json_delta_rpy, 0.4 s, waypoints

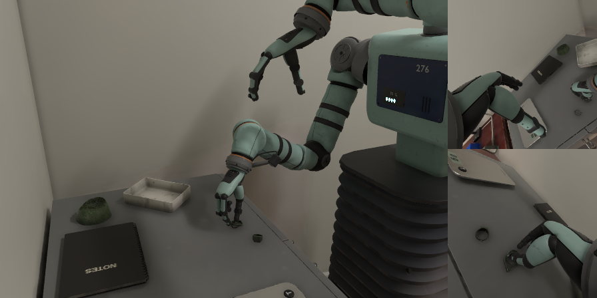R 510 -69 23, -6 17 -98, 93 36 1, 6, tips 12 26 104, 13 52 105, 5 37 62. L 467 34 338, 0 0 -100, -100 0 0, 81, tips 13 10 103, 18 -89 104, 3 -90 105. Camera 800 597 460, -35 -87 -34, -93 38 0

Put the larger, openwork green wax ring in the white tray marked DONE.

{"right": {"position": {"x": 0.1, "y": 0.4, "z": -13.3}, "thumb": {"thumb_x": 0.0, "thumb_y": -0.1, "thumb_z": 0.0}, "index": {"index_x": -0.3, "index_y": 0.5, "index_z": 0.1}, "middle": {"middle_x": 0.0, "middle_y": -0.1, "middle_z": 0.0}}, "left": {"position": {"x": 0.0, "y": -0.1, "z": 0.0}}}
